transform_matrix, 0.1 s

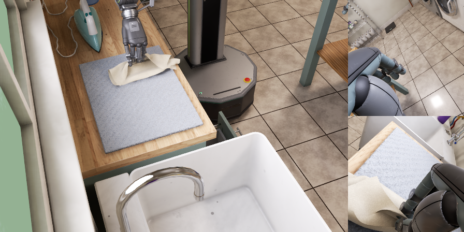R 539 -587 928, 0 -5 -100, 100 -5 0, 0, tips 18 41 148, 24 58 149, 5 60 150, -14 58 145, -33 99 130. L 729 265 1006, 0 0 -100, -100 0 0, 114, tips 18 13 147, 25 -124 148, 5 -124 149, -15 -125 145, -33 -123 122. Camera 1721 -848 1879, -64 21 -73, 34 94 -3
right matrix: 0.054 0.999 0.001 0.539 0.997 -0.054 -0.046 -0.587 -0.046 0.004 -0.999 0.928; gripper: 0.000; thumb: 0.018 0.041 0.148; index: 0.024 0.058 0.149; middle: 0.005 0.060 0.150; ring: -0.014 0.058 0.145; little: -0.033 0.099 0.130
left matrix: 0.000 -1.000 -0.002 0.729 -1.000 0.000 0.002 0.265 -0.002 0.002 -1.000 1.006; gripper: 0.114; thumb: 0.018 0.013 0.147; index: 0.025 -0.124 0.148; middle: 0.005 -0.124 0.149; ring: -0.015 -0.125 0.145; little: -0.033 -0.123 0.122

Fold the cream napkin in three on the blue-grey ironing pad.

right matrix: 0.055 0.999 0.001 0.528 0.999 -0.055 -0.002 -0.586 -0.002 0.001 -1.000 0.943; thumb: 0.020 0.065 0.140; index: 0.023 0.046 0.144; middle: 0.006 0.051 0.146
left matrix: 0.000 -1.000 -0.001 0.729 -1.000 0.000 0.001 0.265 -0.001 0.001 -1.000 1.006
